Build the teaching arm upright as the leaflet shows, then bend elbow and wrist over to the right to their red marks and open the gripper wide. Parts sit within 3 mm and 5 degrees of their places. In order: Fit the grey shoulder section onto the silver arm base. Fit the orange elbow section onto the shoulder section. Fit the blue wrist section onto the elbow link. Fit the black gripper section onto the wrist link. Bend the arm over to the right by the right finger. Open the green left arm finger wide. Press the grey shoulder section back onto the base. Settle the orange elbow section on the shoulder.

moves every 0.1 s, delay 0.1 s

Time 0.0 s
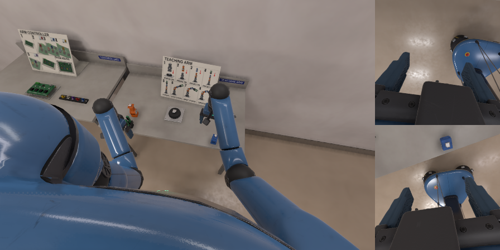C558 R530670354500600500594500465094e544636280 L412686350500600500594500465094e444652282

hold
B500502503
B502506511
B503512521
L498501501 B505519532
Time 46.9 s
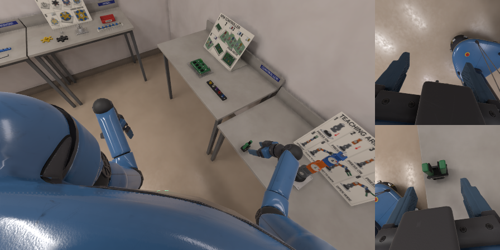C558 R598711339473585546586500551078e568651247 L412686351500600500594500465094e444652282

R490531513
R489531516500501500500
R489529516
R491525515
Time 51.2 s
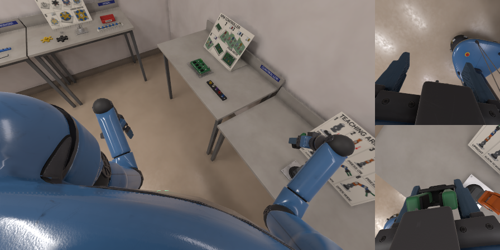C558 R635668328515588546596498473057e575649249 L412686350500600500594500465094e444652282

R536454480501527498500
R535462475502527499500
R532469474502525499500
R530475475502523500500
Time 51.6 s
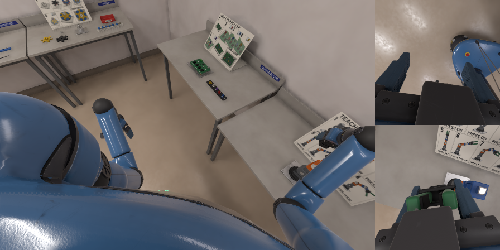C558 R651648319534586537578496437057e583645253 L412686350500600500594500465094e444652282

R526484478502520500500
R522492480502517500500
R515501486501512500500
R509507492500507500500
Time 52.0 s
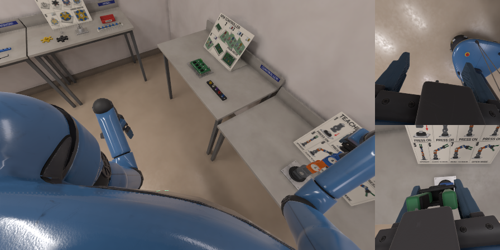C558 R662641309544585528555499416057e588642255 L412686351500600500594500465094e444652282

R504508497
R501506499
hold
R499501500
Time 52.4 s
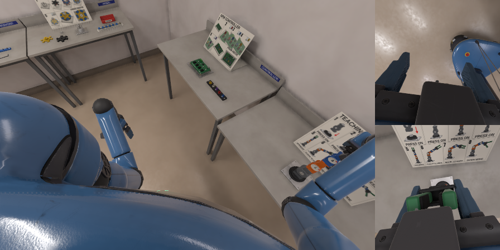C558 R665644307546585525549499413057e588643253 L412686350500600500594500465094e444652282

hold
hold
R500503500501500500500
R500507500
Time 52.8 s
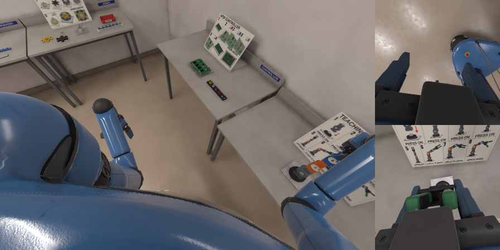C558 R664644307546585525550499413057e588643253 L412686351500600500594500465094e444652282

R500509500
R501510500
R500511499
R499511499
